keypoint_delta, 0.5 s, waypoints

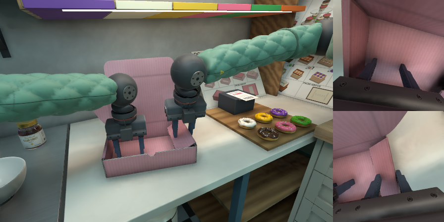R 40 291 485, -5 97 24, 98 0 18, 39. L -127 340 447, 0 100 0, 98 0 20, 59. Base. Camera 354, -2 40 91, 100 4 0

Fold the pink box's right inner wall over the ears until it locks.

R503509493508495518487495514 L500513500500501498500501498 B500500500
